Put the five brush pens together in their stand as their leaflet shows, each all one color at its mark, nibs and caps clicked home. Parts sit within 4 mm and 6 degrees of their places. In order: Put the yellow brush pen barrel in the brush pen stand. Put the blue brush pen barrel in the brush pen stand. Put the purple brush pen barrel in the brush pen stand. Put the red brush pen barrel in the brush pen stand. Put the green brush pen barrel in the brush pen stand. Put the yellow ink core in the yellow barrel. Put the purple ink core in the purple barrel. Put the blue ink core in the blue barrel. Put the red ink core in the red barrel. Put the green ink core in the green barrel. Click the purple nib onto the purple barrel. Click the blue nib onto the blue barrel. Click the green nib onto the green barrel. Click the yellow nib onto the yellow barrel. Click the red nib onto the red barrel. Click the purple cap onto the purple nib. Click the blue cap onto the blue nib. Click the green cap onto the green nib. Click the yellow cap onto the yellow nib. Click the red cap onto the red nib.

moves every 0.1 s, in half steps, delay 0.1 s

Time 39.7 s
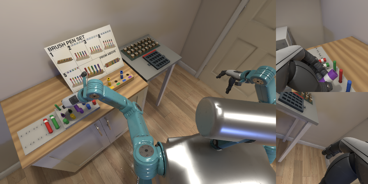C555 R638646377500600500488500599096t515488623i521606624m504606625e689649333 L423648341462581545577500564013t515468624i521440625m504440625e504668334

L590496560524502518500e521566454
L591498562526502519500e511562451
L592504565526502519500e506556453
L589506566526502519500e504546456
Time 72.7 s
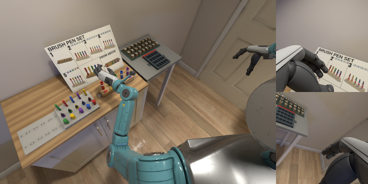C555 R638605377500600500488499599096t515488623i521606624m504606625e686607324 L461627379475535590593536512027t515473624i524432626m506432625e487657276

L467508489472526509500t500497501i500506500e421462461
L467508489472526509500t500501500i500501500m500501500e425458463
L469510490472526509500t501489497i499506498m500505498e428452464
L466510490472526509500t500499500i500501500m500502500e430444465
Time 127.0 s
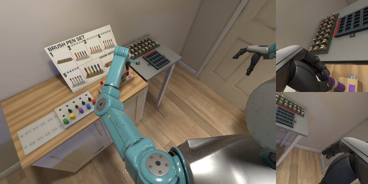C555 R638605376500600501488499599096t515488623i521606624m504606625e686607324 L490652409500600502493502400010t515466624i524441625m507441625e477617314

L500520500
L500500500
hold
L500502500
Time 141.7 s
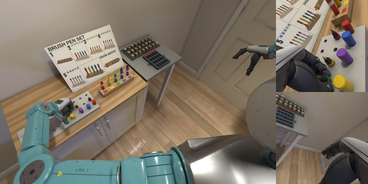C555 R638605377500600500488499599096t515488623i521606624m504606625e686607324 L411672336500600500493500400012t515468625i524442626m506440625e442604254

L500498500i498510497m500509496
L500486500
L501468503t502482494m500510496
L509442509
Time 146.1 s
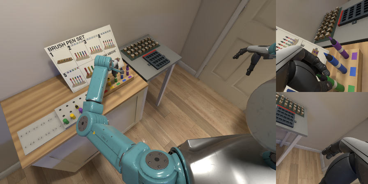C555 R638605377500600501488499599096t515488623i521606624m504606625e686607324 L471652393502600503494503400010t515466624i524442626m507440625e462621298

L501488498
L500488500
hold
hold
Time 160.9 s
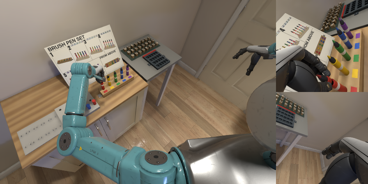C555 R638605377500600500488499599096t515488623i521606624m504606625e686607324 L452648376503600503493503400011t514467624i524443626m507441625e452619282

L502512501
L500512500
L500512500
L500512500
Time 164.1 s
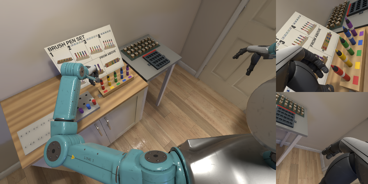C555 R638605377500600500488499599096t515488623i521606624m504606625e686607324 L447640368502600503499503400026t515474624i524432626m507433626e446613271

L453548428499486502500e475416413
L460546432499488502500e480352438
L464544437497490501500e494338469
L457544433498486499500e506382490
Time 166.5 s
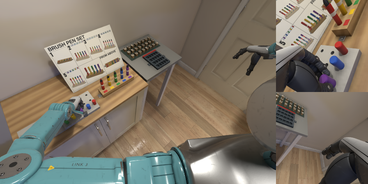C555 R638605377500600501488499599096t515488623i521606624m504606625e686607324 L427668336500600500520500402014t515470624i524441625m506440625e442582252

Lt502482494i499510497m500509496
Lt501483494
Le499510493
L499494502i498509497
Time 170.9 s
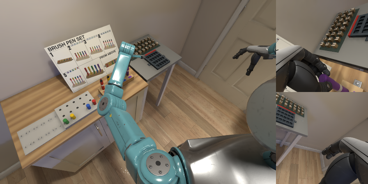C555 R638606377500600500488500599096t515488623i521606624m504606625e686607324 L491644410501600504519503402011t515467624i524442625m507440625e480617316

hold
hold
L500506500t501487496i498507498m499508497
L500510500t500496499i499502499m500503499
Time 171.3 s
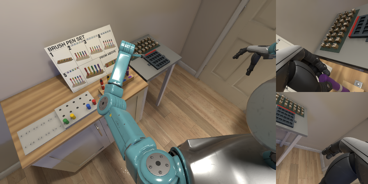C555 R638605377500600500488499599096t515488623i521606624m504606625e686607324 L491644410501600504519503402011t515467624i524442625m507440625e480616316

L500508500t500501500i500499500m500499500
Lt500501500
Lt500501500i500498500m500498500
L499492497t500502500i500498500m500498500
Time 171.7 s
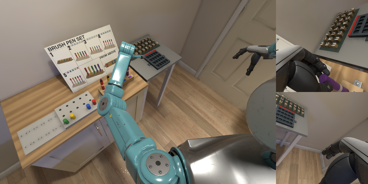C555 R638605377500600500488499599096t515488623i521606624m504606625e686607324 L491645410501600504519503402015t515470624i524441625m506438625e480617316

L493466492t500505500i500493500m500494500
L482442479t500505500i500493500
L462454453t500502500e452488471
L442480431
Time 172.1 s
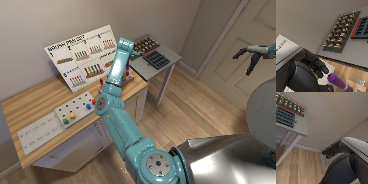C555 R638605377500600500488500599096t515488623i521606624m504606625e686607324 L488637407501600504519504402026t515474624i524434625m506433625e477615315

L435500420498500499500
L434506417
L434508417497500501500
L434510417
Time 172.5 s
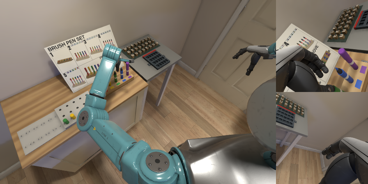C555 R638605377500600500488499599096t515488623i521606624m504606625e686607324 L476636392501600504519504402027t515474624i524433625m506432625e463617301

L433510419496500500500
L433512419
L433516419
L435522420
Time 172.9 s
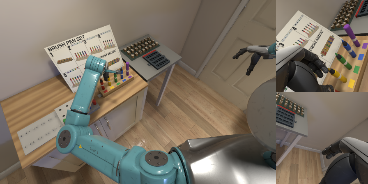C555 R638605377500600500488499599096t515488623i521606624m504606625e686607324 L460639372500600502519502402027t515474624i524433625m506432625e452616283

L439534425
L443550429497500501500e468442409
L446560433
L448562434
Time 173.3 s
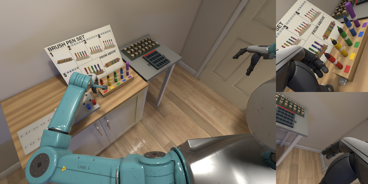C555 R638606377500600500488499599096t515488623i521606624m504606625e686607324 L447647356500600501519501402027t515474624i524433625m506432625e444608262

L449560435498500499500
L454558440
L468536464498498499500
L487512486
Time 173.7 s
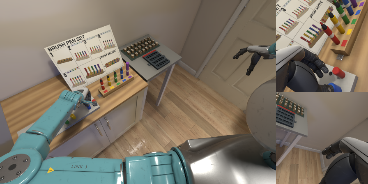C555 R638605377500600501488499599096t515488623i521606624m504606625e686607324 L437660343500600500519500402027t515474624i524433625m506432625e441583253

hold
L500500500
L499502502
L497512501
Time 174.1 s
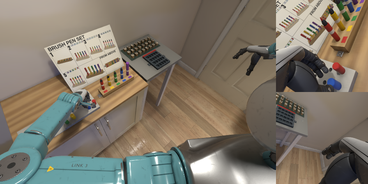C555 R638605377500600500488499599096t515488623i521606624m504606625e686607324 L436660343500600500520500402027t515474624i524432625m506432625e442581253

L497524501501502503500
L498532499
L500534500t500498500i500503500m500503500
L500524500t500496500i500505500m500505500
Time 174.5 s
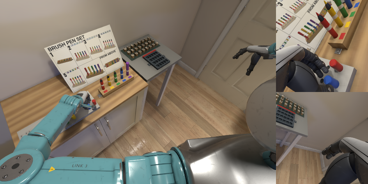C555 R638605377500600500488499599096t515488623i521606624m504606625e686607324 L436665343499600500519500402027t515474624i524432625m506432625e441585253

L500514500i500505500m500505500
Lt500496500i500505500m500505500
Li500505500m500505500
Lt500497500i500505500m500505500
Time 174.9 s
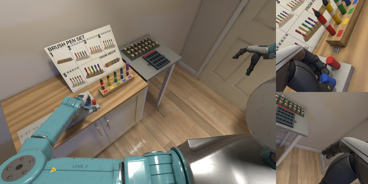C555 R638605377500600501488499599096t515488623i521606624m504606625e686607324 L436668343499600500519500402016t515470624i524439626m506438625e441589253

Lt500499500i499501500m500501500
Lt501492498i499503499m500503498
Lt502484495i498506497m499506496
L501494503t502480493i498509496m499508495
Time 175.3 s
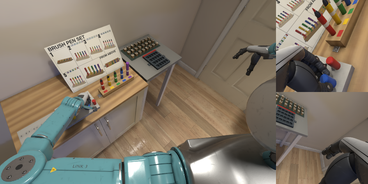C555 R638605377500600500488499599096t515488623i521606624m504606625e686607324 L436668343499600500519500402014t515469624i524440626m506440625e441589253

L505462507t502482494m500508497
L514428517t502482494i499510497m500508497
L528418536
L540424552e501598510
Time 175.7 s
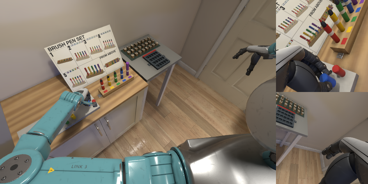C555 R638605377500600501488499599096t515488623i521606624m504606625e686607324 L438658345499600500519501402011t515467624i524441625m506440625e441585253

L545432559e511636538
L548436566
L553440569500500500500
L554442571
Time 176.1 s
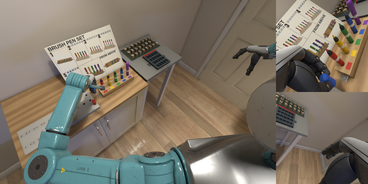C555 R638605376500600501488499599096t515488623i521606624m504606625e686607324 L446645357500600501519501402011t515467624i525441625m506440625e443607261

L557454575
L561470580
L564486582
L566496583
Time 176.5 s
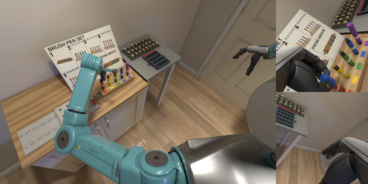C555 R638605377500600501488499599096t515488623i521606624m504606625e686607324 L460635375500600500519500402011t515467624i525441625m506440625e451615283

L563500583503500499500
L563500583
L563500583
L560500577
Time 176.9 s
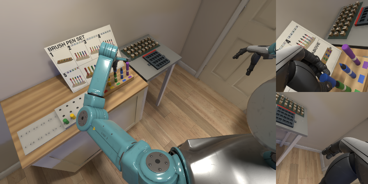C555 R638605377500600501488499599096t515488623i521606624m504606625e686607324 L472635391500600500519500402011t515467624i525441625m506440625e463616301

L539500549
hold
hold
L497502498502500501500
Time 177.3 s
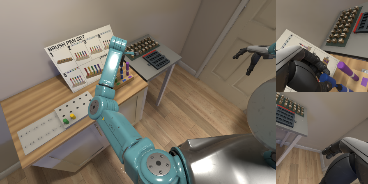C555 R638605377500600501488499599096t515488623i521606624m504606625e686607324 L481635401500600501519501402011t515467624i525441625m506440625e472614311

hold
L500504500
L500514500502500501500
L501526498503500502500
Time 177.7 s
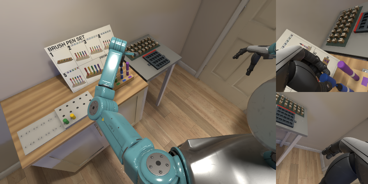C555 R638605377500600500488499599096t515488623i521606624m504606625e686607324 L481636401500600502519502402011t515467624i525441625m506440625e472614311

L501534498503500502500
L500536500
L502530501
L500526500
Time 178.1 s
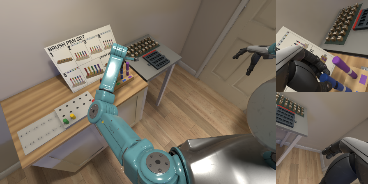C555 R638605377500600500488499599096t515488623i521606624m504606625e686607324 L481643401498600503519503402011t515467624i525441625m506440625e471618309

L500518500
L500516500
Li497510496
L500510500
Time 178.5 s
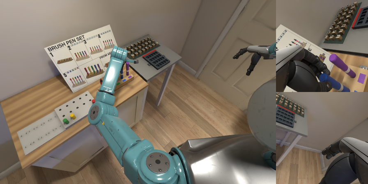C555 R638605376500600501488499599096t515488623i521606624m504606625e686607324 L481645401498600504519504402011t515467623i525441625m506440625e471620308

L500500500
L500490500
L500488500
hold
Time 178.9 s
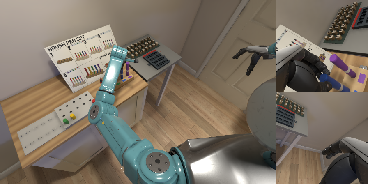C555 R638606377500600500488500599096t515488623i521606624m504606625e686607324 L481644401498600503519503402011t515467624i524441625m506440625e471619308

hold
hold
L500504500t502487496i498508497m500506497
L500508500t501496499i499503499m500502499
L500508500t500501500i500499500m500499500
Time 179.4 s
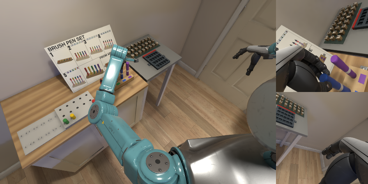C555 R638605377500600500488499599096t515488623i521606624m504606625e686607324 L481643401499600503519503402011t515467624i524441625m506440625e471619308

Lt500501500i500499500m500499500
L500500500t500501500i500498500m500498500
L499492497t500502500i500498500m500498500
L491466488t500505500i500493500m500494500
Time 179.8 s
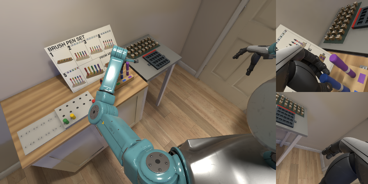C555 R638605377500600500488499599096t515488623i521606624m504606625e686607324 L481645401498600503519504402015t514469624i524439625m506438625e471619308

L476444473t501506500m500494500
L454456447t501503500
L438482426
L428502416498500499500e435500420
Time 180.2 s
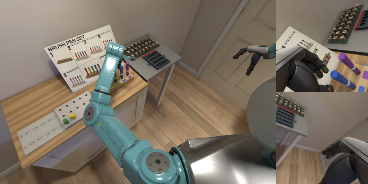C555 R638605377500600500488499599096t515488623i521606624m504606625e686607324 L476636395498600504519504402027t515474624i524432625m506432625e466617304

L426510415e437494412
L428512416497498498500
L429514414
L429518414
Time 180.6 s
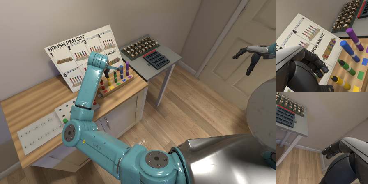C555 R638605377500600500488499599096t515488623i521606624m504606625e686607324 L461637377499600503519503402027t515474624i524432625m506432625e453617286

L428522416
L429528419498500499500
L430532420e467398399
L435534423498502499500e476342420
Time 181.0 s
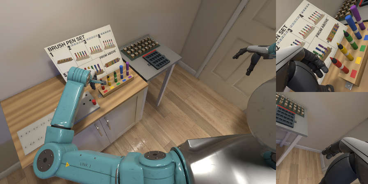C555 R638605377500600500488499599096t515488623i521606624m504606625e686607324 L445642359499600502520502402027t515474624i524432625m506432625e444609264

L441532426e496330450
L435532423498500499500
L429536422498498499500
L428534421
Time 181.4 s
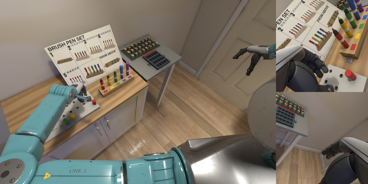C555 R638606376500600500488500599096t515488623i521606624m504606625e686607323 L432650343500600501518501402027t515474624i524432625m506432625e442578251

L429536417498498499500
L431536418
L434536422
L456526448
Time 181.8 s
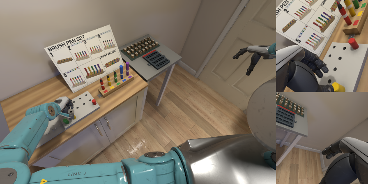C555 R638605377500600501488499599096t515488623i521606624m504606625e686607324 L417657326500600501520501402027t515474624i524432625m506432625e444573244

L482512479
hold
hold
L501514498
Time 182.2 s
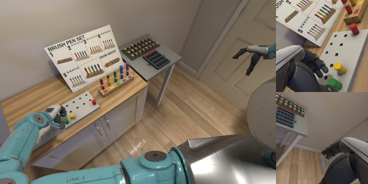C555 R638605377500600500488500599096t515488623i521606624m504606625e686607324 L411660319500600501520501402027t515474624i524432625m506432625e444576241

L501528498498500499500
L500534500
L500534500t500498501i500503500m501503500
L500524500t500496501i500505500m501505500
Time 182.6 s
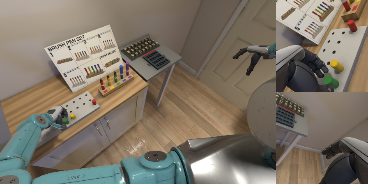C555 R638605377500600500488499599096t515488623i521606624m504606625e686607324 L411665319500600500520499402027t515474624i524432625m506432625e443578242

L498512499t500496500i500505500m500505500
Lt500495500i500506500m500505500
Lt500495500i500506500m500505500
L502500501t500495500i499506500m500505500
